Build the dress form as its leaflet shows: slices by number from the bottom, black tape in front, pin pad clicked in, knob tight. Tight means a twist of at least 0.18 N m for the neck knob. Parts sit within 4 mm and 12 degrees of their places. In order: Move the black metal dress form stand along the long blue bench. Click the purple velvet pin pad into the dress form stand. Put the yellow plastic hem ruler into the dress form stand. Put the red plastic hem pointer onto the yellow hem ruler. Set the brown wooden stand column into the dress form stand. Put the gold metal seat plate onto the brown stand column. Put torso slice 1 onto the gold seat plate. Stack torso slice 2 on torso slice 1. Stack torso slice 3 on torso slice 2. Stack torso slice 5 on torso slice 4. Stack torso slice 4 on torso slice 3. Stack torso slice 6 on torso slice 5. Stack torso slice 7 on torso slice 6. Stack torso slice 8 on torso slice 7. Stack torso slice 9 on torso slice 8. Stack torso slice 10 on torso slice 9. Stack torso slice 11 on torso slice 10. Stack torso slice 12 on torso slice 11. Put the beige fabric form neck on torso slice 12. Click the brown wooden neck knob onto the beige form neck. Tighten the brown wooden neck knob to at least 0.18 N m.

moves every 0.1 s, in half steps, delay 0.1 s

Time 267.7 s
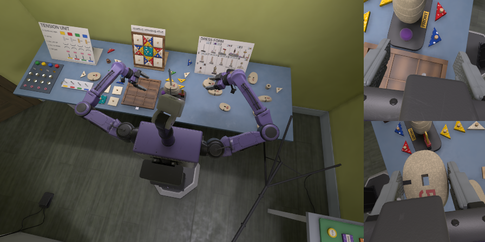C569 R538750414435571527538499593063e612729327 L433777429570571493489501401092e356742358

R371440555501484502500 L398474470500496500500
R371442555500484500500 L431482479
R371442555501484502500
R372442556501484502500e404460597
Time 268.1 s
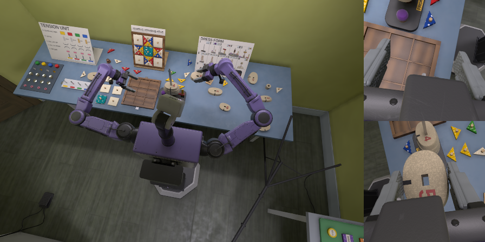C569 R518741422433571520529500596063e602722344 L417773423570571495492501400092e352742347

R374444556503484501500e397466591
R378452551501486502500e395474583
R382464545503488501500e396480572
R391484537
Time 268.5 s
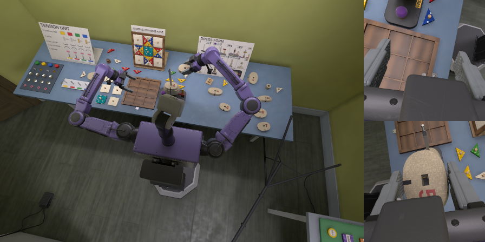C569 R499733430431571514520500598063e586715358 L415772423570571495492501400092e352742346

R401504528
R412520520
R423526515501500502500
R448522511
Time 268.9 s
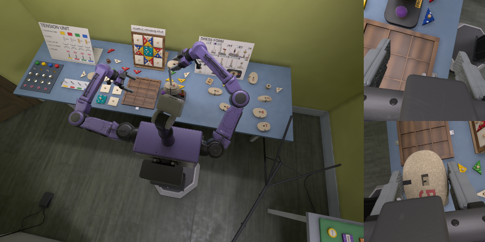C569 R482732434431571512517500599063e573714366 L415772423570571495492501400092e352742346

R470514507500500500500
hold
hold
hold
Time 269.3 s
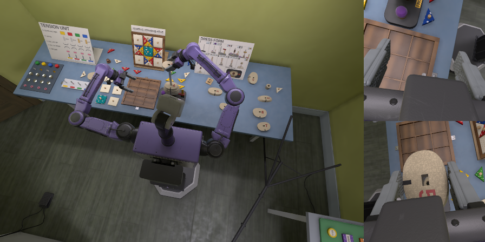C569 R475735436431571512517500599063e568714368 L415772423570571495492501400092e352742346

hold
R500516500
R501530502
R503542501
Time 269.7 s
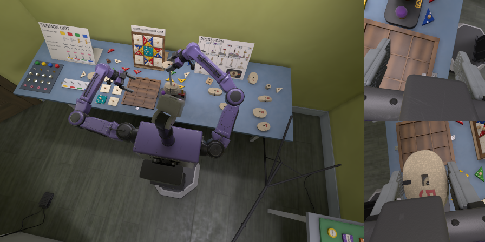C569 R475735436431571512517499599063e568714368 L415772423570571495492501400092e352742346

R503540501
R502528499
hold
hold
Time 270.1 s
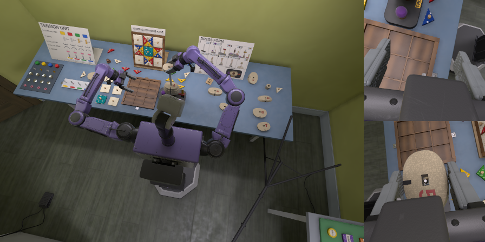C569 R476741436431571512517500599063e570716368 L415772423570571495492501400092e352742346

hold
hold
R502518499e507512501
R502534499e511522504
R502550499
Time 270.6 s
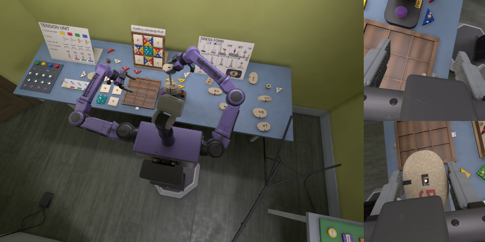C569 R476742436431571512517500599063e570717368 L415772423570571495492501400092e352742346

R503558501
R503576501
R500594500
R500612500
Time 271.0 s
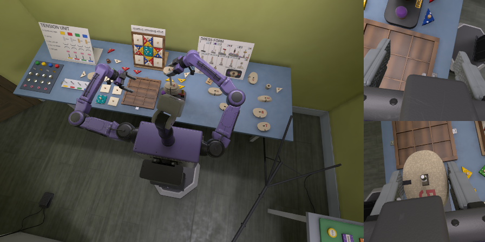C569 R476750436431571512517500599063e572721369 L415772423570571495492501400092e352741346

R500620500e512554508
R502624499e510558508
R502622499e510560507
R502614499
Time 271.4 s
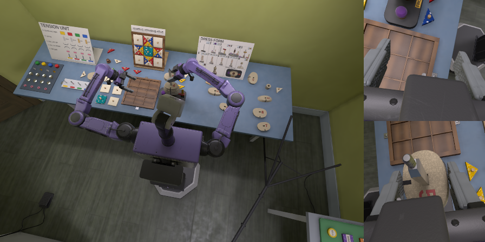C569 R476768436431571512517500599063e574728371 L415772423570571495492501400092e352742346

R500602500
R500582500
R499562498
R500538500
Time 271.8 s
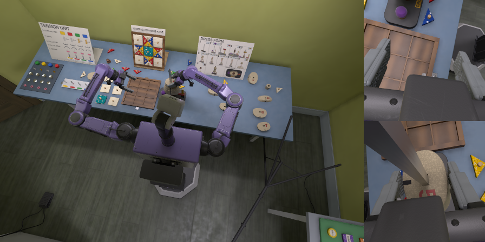C569 R476784436431571512517500599063e574736372 L415772423570571495492501400092e352742346

hold
hold
hold
R500502500500502500520
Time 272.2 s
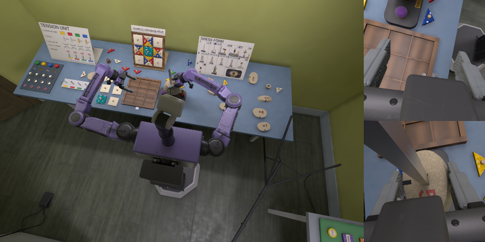C569 R476789436431571512517500599063e574738372 L415772423570571495492501400092e352742346

hold
hold
R500500500500500500500
R505496498
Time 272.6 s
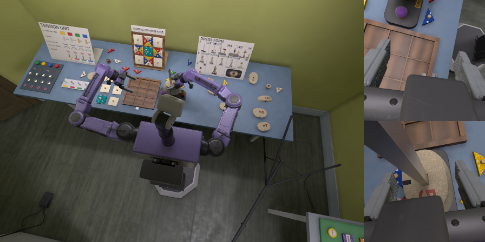C569 R476789436431571513517500598083e574738372 L415772423570571495492501400092e352742346

R528484494
R556468488
R590456481500500500503e570482457
R614456474499502498500e584486444
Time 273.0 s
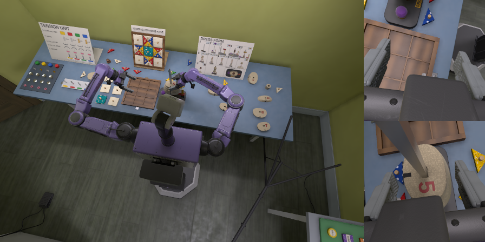C569 R480786435431571513518499598084e576737370 L414772423570571495492501400092e352742346

R629478470498504495495e587492436
R635506464496506491500e585496430
R637530459495506489500e579504428
R637542457494508487500e575506424
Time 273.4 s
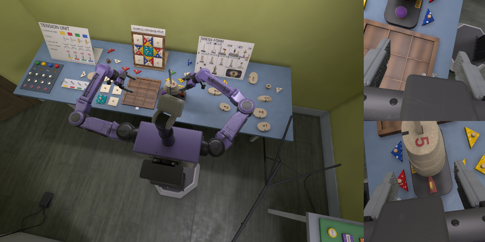C569 R499783431433573514520500598081e589735362 L415772423570571495492501400092e352742346

R638548456496508486500e570510422
R638550456496508486500e566512417
R638552456496508486500e556514421
R638552455494508487500e551512419
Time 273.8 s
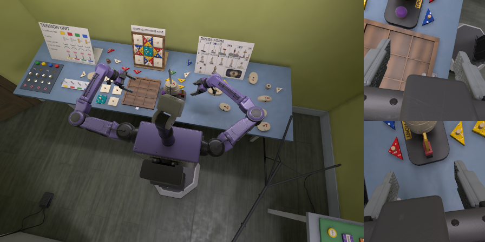C569 R520790425438577516524500597081e601736350 L415772423570571495492501400092e352742346

R638552455494508487500e548516417
R638550455494510487500
R638550455493510485500
R638550455495510485500
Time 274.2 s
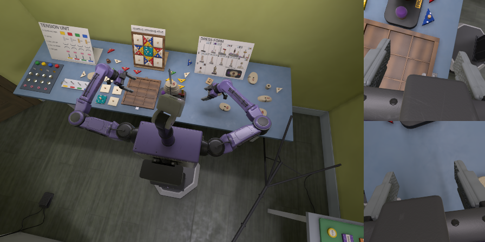C569 R541798418444581517529500596081e609738337 L415772423570571495492501400092e352741346

R638552455495508485500
R638552455496508486500
R638550455494510487500
R638548455494510487500
